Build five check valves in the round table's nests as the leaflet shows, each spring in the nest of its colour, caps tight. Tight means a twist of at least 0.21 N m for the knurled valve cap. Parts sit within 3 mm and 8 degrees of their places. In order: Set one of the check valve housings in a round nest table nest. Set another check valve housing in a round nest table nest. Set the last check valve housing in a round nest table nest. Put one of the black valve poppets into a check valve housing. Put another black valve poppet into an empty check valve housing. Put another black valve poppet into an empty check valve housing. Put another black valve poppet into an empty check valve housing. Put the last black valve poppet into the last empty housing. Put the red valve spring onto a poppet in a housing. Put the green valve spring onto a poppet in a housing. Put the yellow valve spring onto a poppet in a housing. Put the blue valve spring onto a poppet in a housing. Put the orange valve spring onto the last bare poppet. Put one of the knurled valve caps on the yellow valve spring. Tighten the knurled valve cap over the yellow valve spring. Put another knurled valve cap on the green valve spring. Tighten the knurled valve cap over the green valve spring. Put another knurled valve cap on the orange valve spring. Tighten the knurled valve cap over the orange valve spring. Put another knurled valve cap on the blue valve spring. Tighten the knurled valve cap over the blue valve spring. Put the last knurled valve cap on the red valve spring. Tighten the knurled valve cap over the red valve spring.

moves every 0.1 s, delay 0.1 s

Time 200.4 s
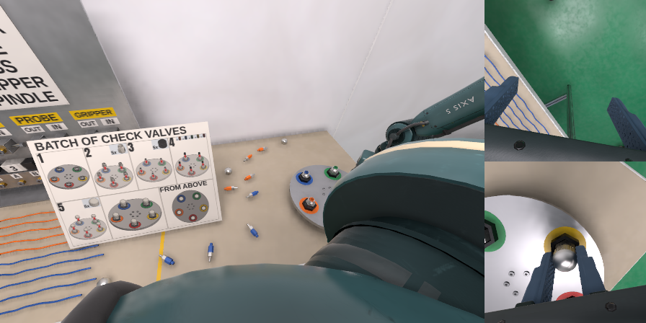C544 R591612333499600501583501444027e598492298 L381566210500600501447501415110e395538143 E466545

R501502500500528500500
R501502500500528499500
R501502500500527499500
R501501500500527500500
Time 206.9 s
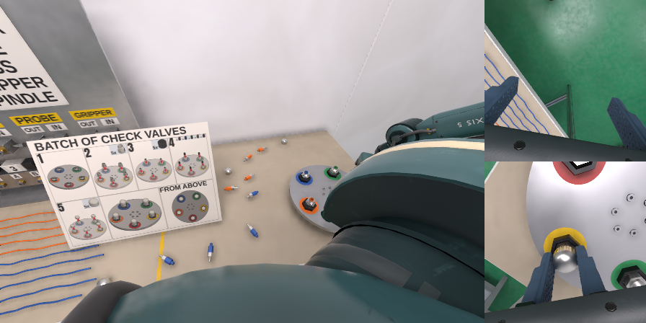C544 R591616336501600499406502533027e609507288 L381570211500600501447501415110e395541144 E466545

R500502500500527500500
R500502500500527500500
R500502500500527500500
R500502500500527500500
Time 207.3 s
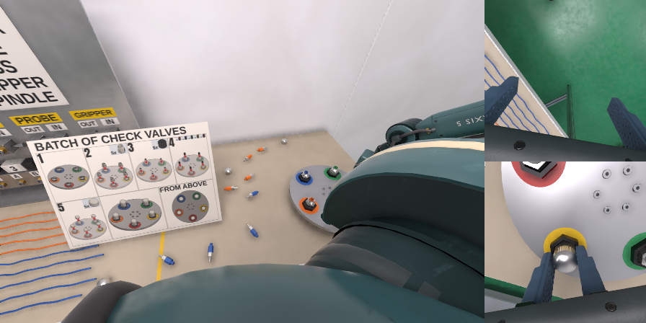C544 R591616336501600499426502567027e608506289 L381570211500600501447501415110e395541144 E466545

R500502500500527500500
R500502500500527500500
R500502500500527500500
R500502500500527500500
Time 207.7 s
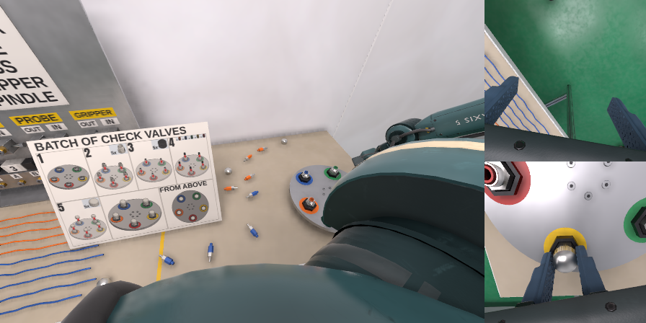C544 R591616336501600499462502593027e607505290 L381570211500600501447501415110e395541144 E466545

R500502500500527500500
R500502500500526500500
R500502500500527500500
R500502500500527500500
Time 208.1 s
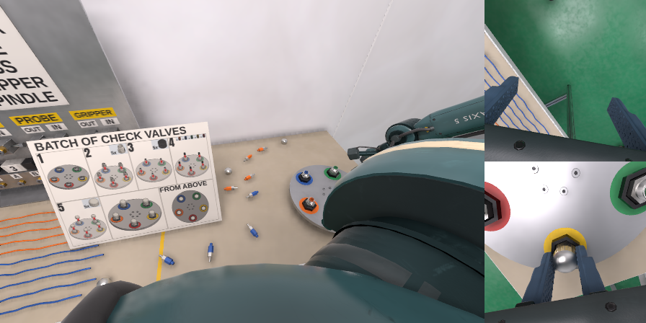C544 R591616336500600499501501600027e606504292 L381570211500600501447501415110e395541144 E466545

R500501500500527500500
R500502500500527500500
R500502500500527500500
R500502500500526500500
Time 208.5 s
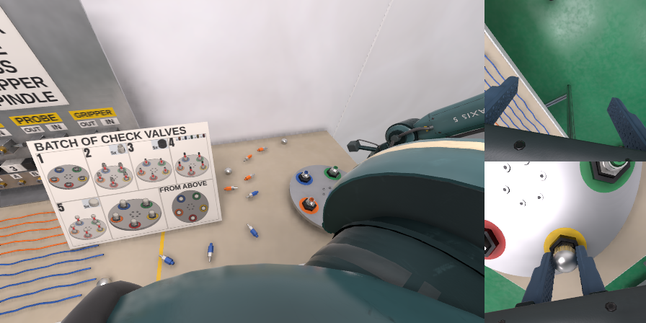C544 R591616336499600499540501591027e605502293 L381570211500600501447501415110e395541144 E466545

R500502500500527500500
R500502500500527500500
R500501500500527500500
R500502500500527500500
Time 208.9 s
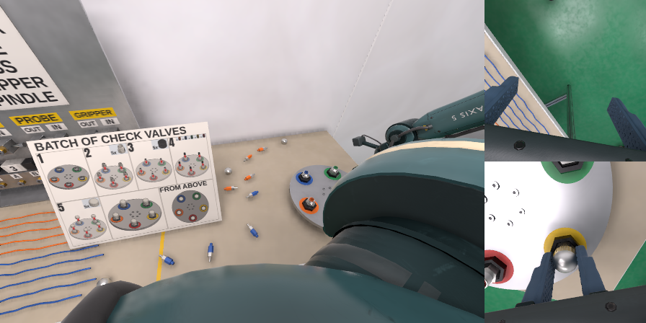C544 R591616336499600499569501572027e603501294 L381570211500600501447501415110e395541144 E466545

R500502500500527500500
R500502500500526500500
R500502500500526500500
R500502500500526500500
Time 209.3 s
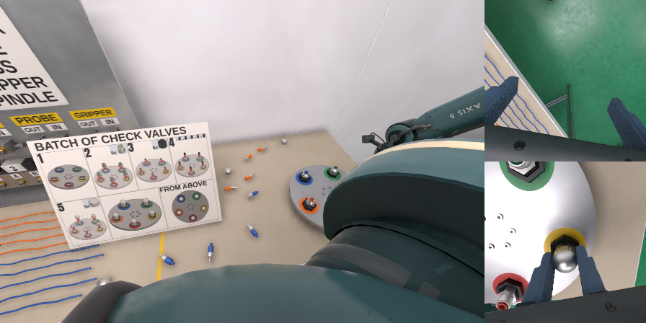C544 R591616336499600500594501535027e601499296 L381570211500600501447501415110e395541144 E466545

R500502500500527500500
R500501500500527500500
R500502500500526500500
R500502500500527500500
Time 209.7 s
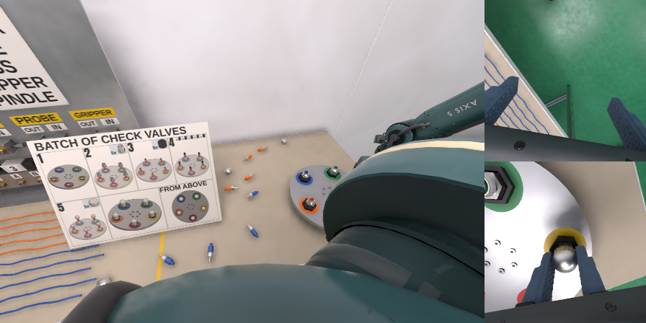C544 R591616336499600500600501495027e599498299 L381570211500600501447501415110e395541144 E466545

R500502500500527500500
R500502500500526500500
R500502500500526500500
R500501500500526500500
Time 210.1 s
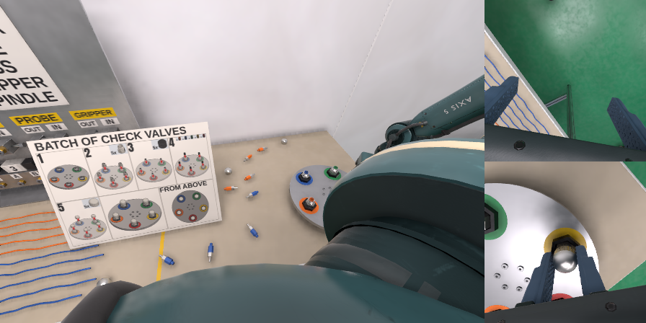C544 R591616336499600501590502457027e596496301 L381570211500600501447501415110e395541144 E466545

R500501500500523500500
R500501500500516500500
R500500500500494500500
hold
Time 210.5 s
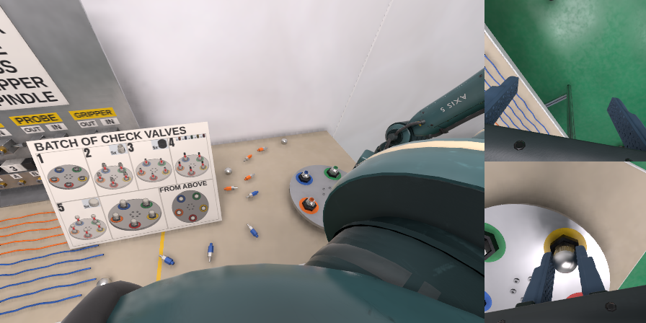C544 R591616336499600502576502435027e594495304 L381570211500600501447501415110e395541144 E466545

hold
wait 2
R500500500500502500500
R500500500500503500500
R500500500500504500500
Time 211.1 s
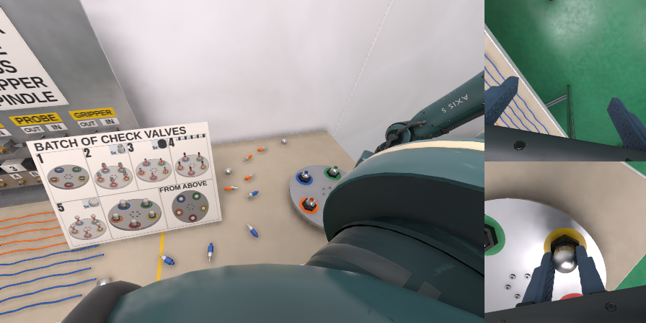C544 R591616336499600501581502441027e594495303 L381570211500600501447501415110e395541144 E466545

R500500500500504500500
R500500500500504500500
R500500500500504500500
R500500500500504500500
